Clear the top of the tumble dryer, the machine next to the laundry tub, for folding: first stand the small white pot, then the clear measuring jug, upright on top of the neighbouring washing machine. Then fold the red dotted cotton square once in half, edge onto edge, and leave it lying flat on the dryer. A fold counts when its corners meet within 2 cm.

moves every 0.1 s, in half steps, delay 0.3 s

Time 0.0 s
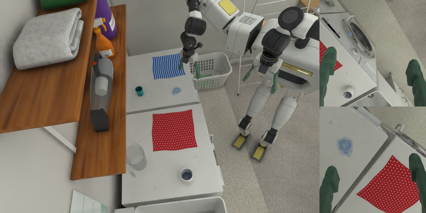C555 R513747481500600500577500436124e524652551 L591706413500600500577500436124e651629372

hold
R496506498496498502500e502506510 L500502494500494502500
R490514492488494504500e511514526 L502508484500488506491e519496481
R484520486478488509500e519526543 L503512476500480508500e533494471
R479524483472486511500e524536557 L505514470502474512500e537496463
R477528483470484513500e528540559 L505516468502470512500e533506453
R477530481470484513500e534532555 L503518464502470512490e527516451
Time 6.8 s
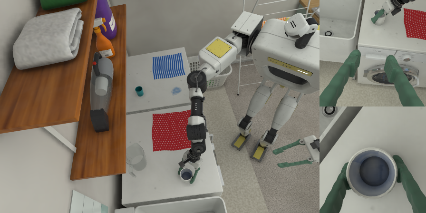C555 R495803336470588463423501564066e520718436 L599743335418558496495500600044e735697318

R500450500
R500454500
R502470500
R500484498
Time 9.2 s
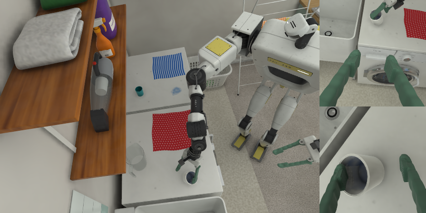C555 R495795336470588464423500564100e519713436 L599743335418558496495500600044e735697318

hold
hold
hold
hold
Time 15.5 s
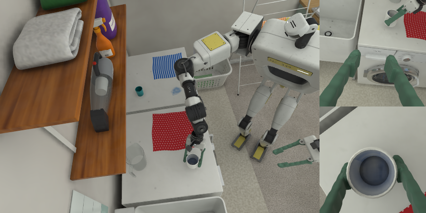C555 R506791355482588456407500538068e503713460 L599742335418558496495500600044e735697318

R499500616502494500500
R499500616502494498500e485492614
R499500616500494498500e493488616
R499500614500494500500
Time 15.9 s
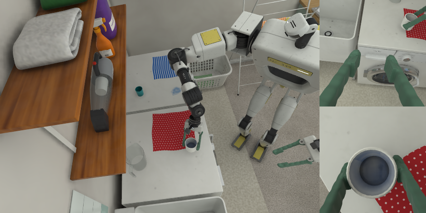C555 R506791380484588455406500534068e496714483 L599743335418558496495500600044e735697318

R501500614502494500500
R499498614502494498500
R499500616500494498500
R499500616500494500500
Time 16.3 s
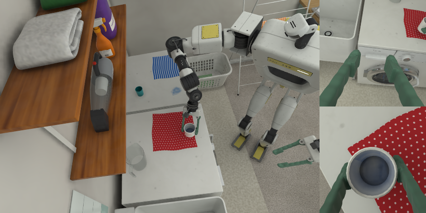C555 R506791404485588455405500530068e494712508 L599743335418558496495500600044e735697318

R501500614500494500500
R499500612500494498500
R499500614500494498500
R499500614500494500500
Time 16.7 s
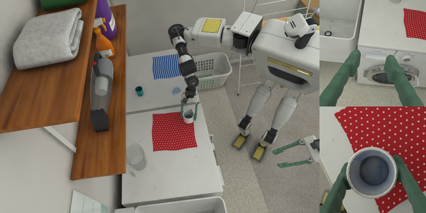C555 R506791429487588454403500526068e499709535 L599743335418558496495500600044e735697318

R501500614502494500500
R501500614502494500500e589464595
R499502610500496500500e595466587
R499512596500496500500e582472568
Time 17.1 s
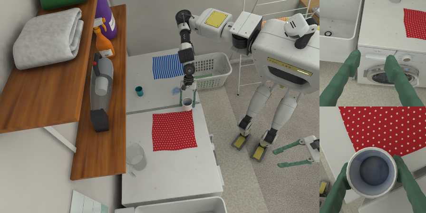C555 R506791453489588454402500522068e514703561 L599743335418558496495500600044e735697318

R500526582e561480544
R500536554502498498500
R499542532
R498538514
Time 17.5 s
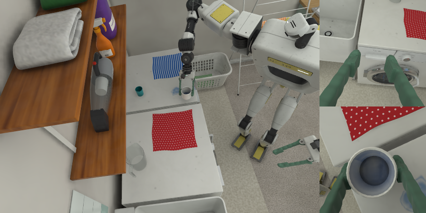C555 R506792476491588453402499518068e532695578 L599743335418558496495500600044e735697318

R500530504500500502500
R502520500
R502510500
hold
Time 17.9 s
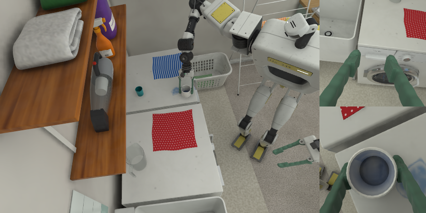C555 R506800484492588454401500517068e536694581 L599743335418558496495500600044e734697318

hold
hold
R500504500500500500532
hold
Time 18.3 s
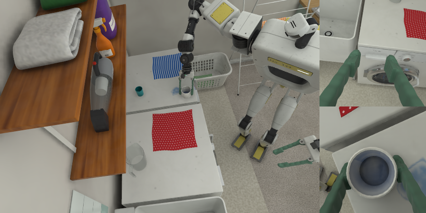C555 R506803484492588453401500517068e535695580 L599743335418558496495500600044e735697318

hold
hold
R500500500
hold
R500494502
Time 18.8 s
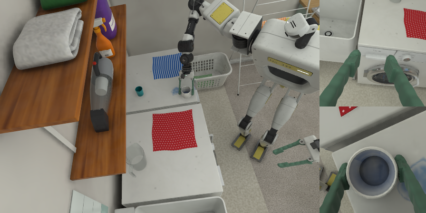C555 R506803484492588454401500517083e535695580 L599743335418558496495500600044e735697318

R500486506
R502472510
R504454516e535490521
R498440512500500500497e535490521
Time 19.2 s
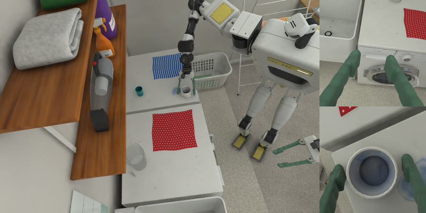C555 R506803484492588453401500517100e535695580 L599743335418558496495500600044e735697318

R492436498e520494511
R481444477498500500495e494498494
R467456451496500500500e465508479
R456466425494500502496e441518464
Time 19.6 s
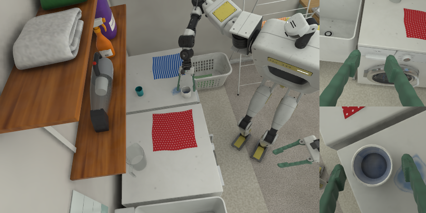C555 R506794487491588453401500517100e541692584 L599742335418558496495500600044e735697318

R451474409494500502500e427526452
R449478403494500502496e422528442
R447478401494500502500
R449478403494500502496
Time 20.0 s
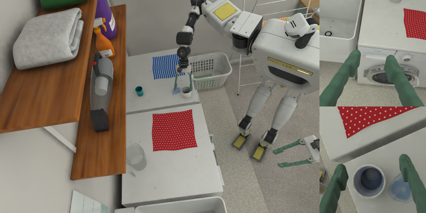C555 R500784477491587451401499517091e535694580 L599742335418558496495500600044e734697318

R449476403492500504500
R449476403492500504496
R447476403494500504500
R447478403494500502496
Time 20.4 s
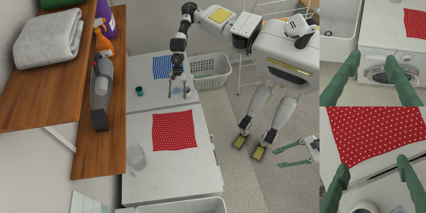C555 R489779457490585447401499517083e519699567 L599743335418558496495500600044e734697318

R447478401494500502500e452512419
R447478403494500504496
R447474403492500504500
R449478405492502504497
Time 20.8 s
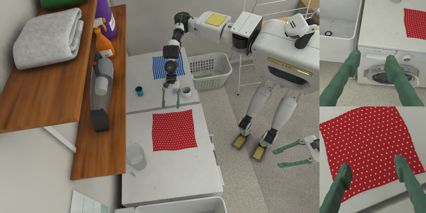C555 R478774436489582443401498516075e507705551 L599743335418558496495500600044e734697318

R449476403492502504500
R449478403494500504496
R447478403494500504500
R447476403494502504496e485494410
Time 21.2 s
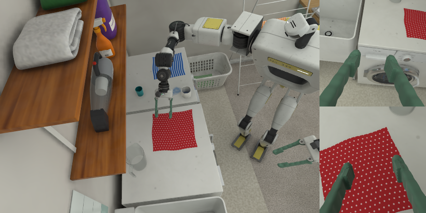C555 R466769416488579440401498516068e499707532 L599743335418558496495500600044e734697318

R447476403492502504500
R447476403492500504496
R447478403494500504500
R449482407494502504497
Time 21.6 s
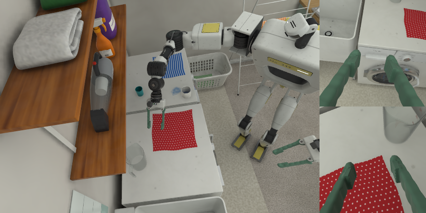C555 R455764395487576436401497516060e494707512 L599743335418558496495500600044e734697318

R453490411494502504500
R462504427
R470514443496502504500
R479522463
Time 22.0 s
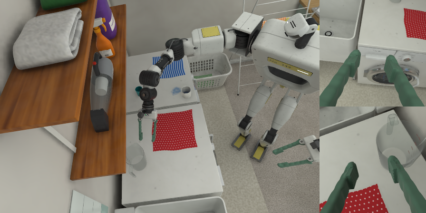C555 R445759374486573433401496516053e494705490 L599743335418558496495500600044e734697318

R487526482
R494518494
hold
hold
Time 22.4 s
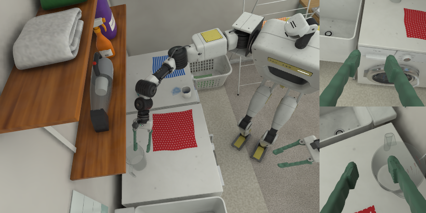C555 R438762361484571431402495517053e497705473 L599743335418558496495500600044e734697318

R500500500
hold
R500506498
R502514498
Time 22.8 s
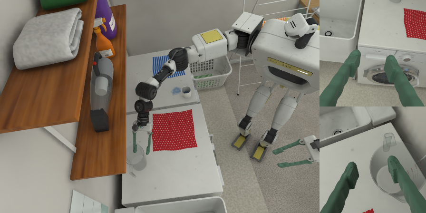C555 R438764360484571431402494517053e498706471 L599742335418558496495500600044e735697318

R504528494500498498500
R504544492
R502552488
R500552486
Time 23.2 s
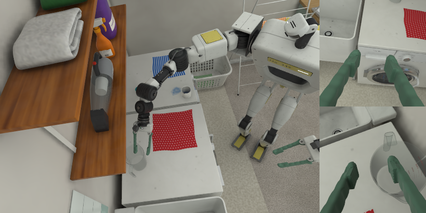C555 R438766360484570431402494517053e498707471 L599743335418558496495500600044e734697318

R500542488
R498528492
R498516496
hold
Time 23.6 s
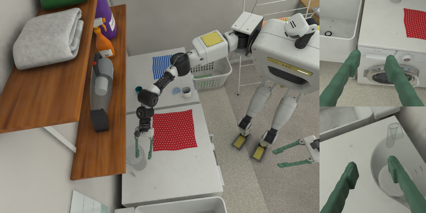C555 R438776357485571431401495516053e500711467 L599743335418558496495500600044e734697318

R500500498
R500500498500500500460
R500500500500500500460
R500500500500500500460
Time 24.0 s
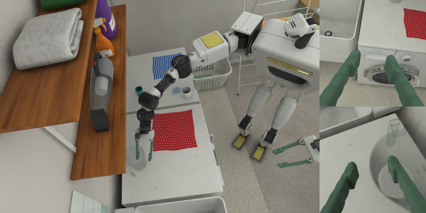C555 R438779357485571431401495516053e501713464 L599742335418558496495500600044e734697318

R500500500500500500460
R500500500500500500471
hold
hold
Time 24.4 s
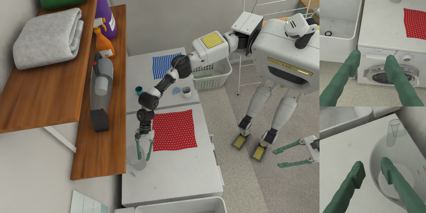C555 R438779356485571431402495517022e501713464 L599743335418558496495500600044e735697318

hold
R500496500
R500488500
R500476500
R500460500
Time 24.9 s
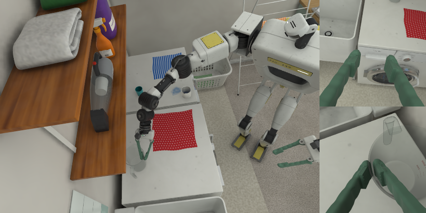C555 R438780357485571431401495517002e501713464 L599743335418558496495500600044e734697318

R500450500
R500456500
R500470500
R500486500
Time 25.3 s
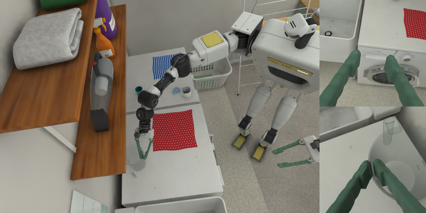C555 R438775356485571431401495517002e500711465 L599743335418558496495500600044e734697318

hold
hold
R500500512500502502500
R503498526500504502500
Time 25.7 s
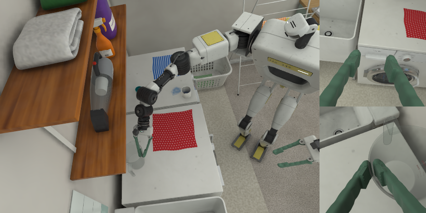C555 R438768356485571431401495517002e500707465 L599743335418558496495500600044e735697318

R507498550498508500500
R510498570498512500500
R513498590500516500500e479530617
R513496598500520500500
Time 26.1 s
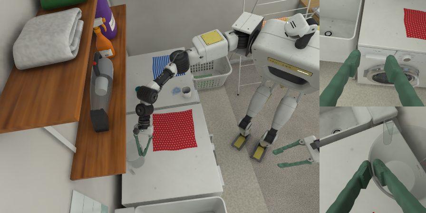C555 R438768359483571431402494518002e498708470 L599743335418558496495500600044e735697318

R515498604500520500500
R517500608500520500500
R517500610500520498500
R515500610500520498500
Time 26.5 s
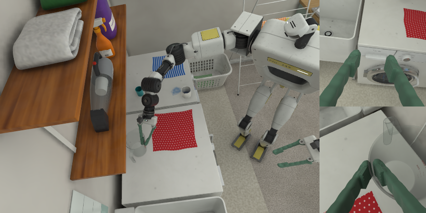C555 R441768376474570434405494530002e494713494 L599743335418558496495500600044e735697318

R515502610500520500500
R515502608500522500500
R515500608500522500500
R515500610502520500500
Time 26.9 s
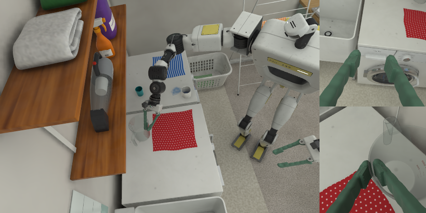C555 R444768400464570438411494545002e495714518 L599742335418558496495500600044e735697318

R515502610502520500500
R515500610502522498500
R515500610500522498500
R515500610500522500500
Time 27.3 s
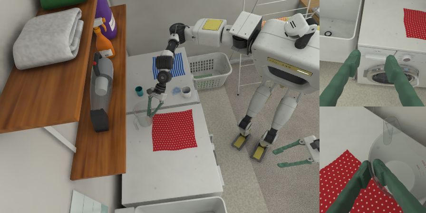C555 R447768423455570445419494559002e501710538 L599743335418558496495500600044e735697318

R515502608500522500500
R515504604502520500500
R513514590502516500500
R510526572502514500500e535482539
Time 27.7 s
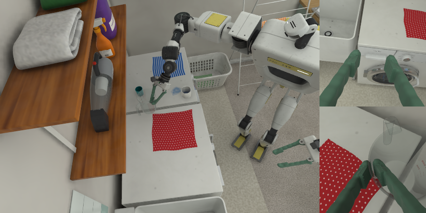C555 R451768446447570453430495571002e510703555 L599743335418558496495500600044e735697318

R505536548502510500500
R503540526500506500500
R500538512
R500528504
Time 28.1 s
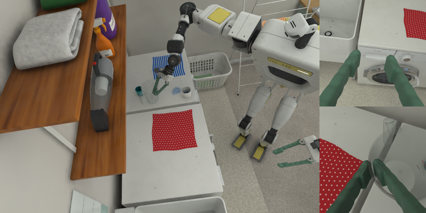C555 R453771466441570460440494580002e519697567 L599742335418558496495500600044e735697318

R502518500
R502508500
R500504500
hold
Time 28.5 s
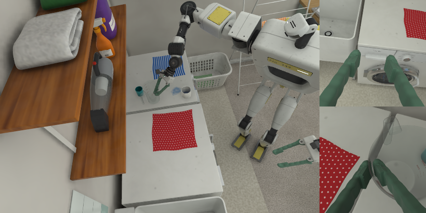C555 R454779469440570462442494581002e520697568 L599743335418558496495500600044e734697318

hold
R500500500502500502528 L492504508
L482508517
R502492502500500500500 L467516531
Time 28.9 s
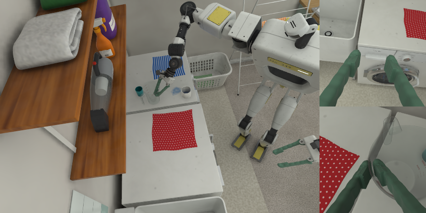C555 R454780469440570462442494581002e520697567 L599742335418558496495500600044e734697318

R506480504 L453524543
R510460506 L440530558e405504479
R512448506 L430534566e389506479
R512446496500504496500 L424534568e380510485
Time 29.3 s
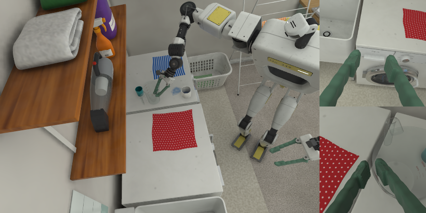C555 R454779469440570462442494581016e520697567 L595744338418558496495500600044e729698316

R507456482502508490500 L426536568e378516494
R499480456502512484500 L426536568e378518503
R492506436503518480504 L426538568e380520509
R486524422503522478500 L428532564e388520517
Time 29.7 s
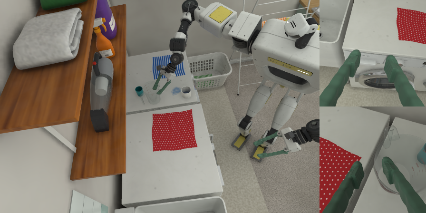C555 R456769470440571463443494582034e522695569 L581751352419558496495500600044e707699312

R484536416505522476506e420548366 L436532560e401522521
R483538410505524474500e430528356 L436530560e403522529
R483540404507526474500e440506346 L432532564e401526537
R483544402509528476500e453490341 L430536568e401530543
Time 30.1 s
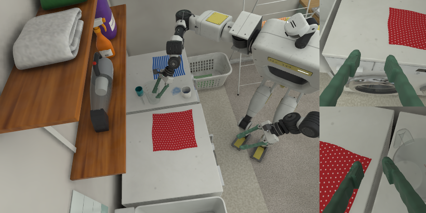C555 R455769458446579470452501588037e508703553 L565759366419558496495500600044e681703314

R483542404509528478500e467476341 L428536566500500502500e409530547
R485540410509528480504e482470348 L430534566e415530550
R486540416507526482500e496470356 L434532564e423528552
R488544426508522484500e508476370 L434532564
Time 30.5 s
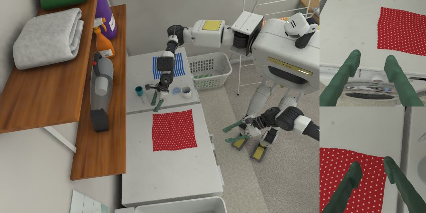C555 R451778438459589483470504595040e495706521 L551766380419558496495500600044e660708322

R488544442506518488500e513484388 L430534566
R491542460504512492500e514492418 L426534568
R493534482e509496460 L426538570
R498518494498502500500 L426532568
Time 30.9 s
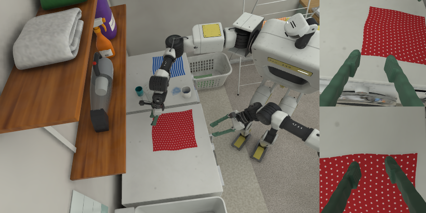C555 R448787421471595496488501599044e494700490 L536773393418557496495500600044e642714333

R500510502 L434540566
L442542556e462542565
R500500498500500500500 L455542539e481552549
L471538523e495550532
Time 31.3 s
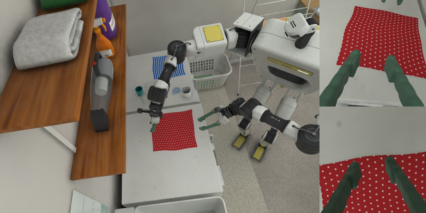C555 R447793415474597499494500600044e496699478 L520781408418558496495500600044e628720349

L486528510e503536518
L496520504e504524506
L500508500e504510500
hold
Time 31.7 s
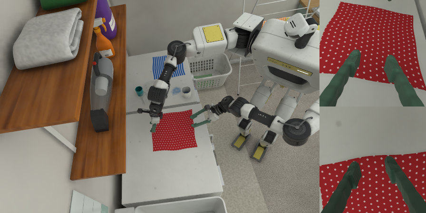C555 R447794415474597499495500600044e496699478 L510790418418558496495500600044e622729360

R500500500 L500500498
hold
R500504500 L500504500
R498514500 L498514500
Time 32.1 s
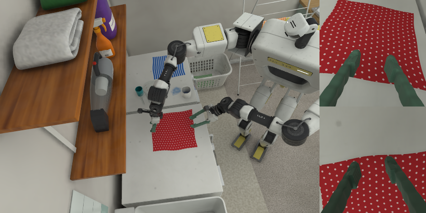C555 R447794415474597499495500600044e496699478 L509792418418557496495500600044e623732361

R496528500 L498528500
R494544500 L498544500
R494552498 L496552500
R494548500 L498548500
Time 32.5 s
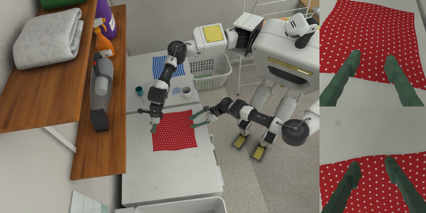C555 R447795415474597499494500600044e496700478 L509794418418557496495500600044e623733361

R496534500 L500534500
R498520500 L500522500
R502514502500500500492 L502516498500500498492
R502514502 L504516498
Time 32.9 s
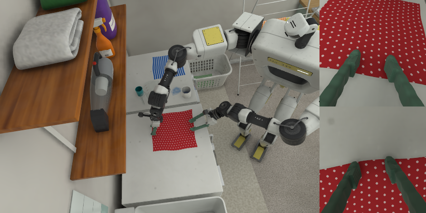C555 R446805415474597499495500600044e496705476 L509803418418557496495500600044e623736364

R502514502502500500490 L504516498500500498490
R502512502502500500490 L506514498500500498490
R504512502500500500490 L506514498500502498490
R502510502500500498490 L506514498500502498490
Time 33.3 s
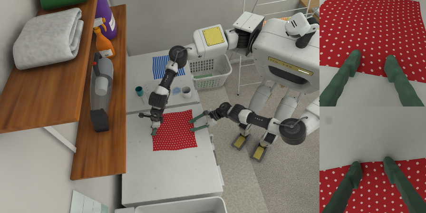C555 R446806415474596498495500600036e497706476 L509805418418557496495500600042e623737364

R502510502502500498490 L508514498500500498490
R502508500502500500492 L508512500500500496490
R504508502500500500493 L508512500500500496492
L508512500500500498494
